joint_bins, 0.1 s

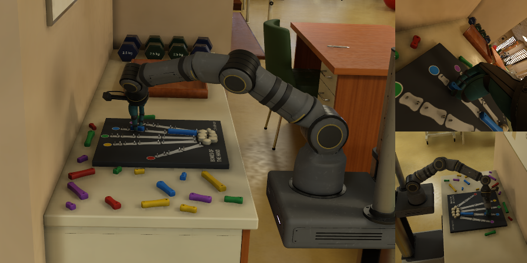R joints -2 51 -37 64 -12 62 83, 544 -278 30, -1 -5 -100, -15 -99 5, 12, tips 14 26 104, 19 50 106, 4 51 105. Torso joints 512. Base. Camera 466 1422 658, -6 -93 -35, -100 5 4

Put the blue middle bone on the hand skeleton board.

128 126 128 126 128 131 126 63 128 125 128 128 132 128 128 132 128 128 128 128 128
